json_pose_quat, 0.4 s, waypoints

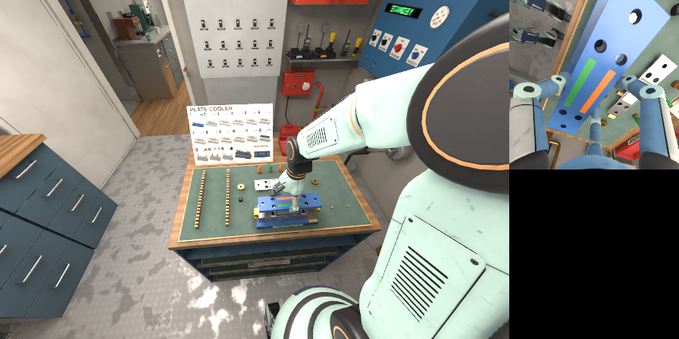R 373 50 129, 0 0 -100, 100 2 0, 64, tips 0 -46 147, 31 21 147, -30 21 147. Base. Head -5 49. Camera 47 204 680, 66 -5 -75, -8 -100 0
{"arm": {"position": [0.373, 0.050, 0.129], "rotation": [0.000, 0.702, 0.713, 0.001], "gripper": 0.064, "thumb": [0.000, -0.046, 0.147], "index": [0.031, 0.021, 0.147], "middle": [-0.030, 0.021, 0.147]}, "base": [0.000, 0.000, 0.000], "head": [-0.080, 0.849]}

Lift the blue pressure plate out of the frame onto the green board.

{"arm": {"position": [0.373, 0.052, 0.160], "rotation": [0.000, 0.702, 0.713, 0.000], "gripper": 0.049, "thumb": [0.000, -0.014, 0.137], "index": [0.022, -0.001, 0.141], "middle": [-0.024, 0.002, 0.142]}}
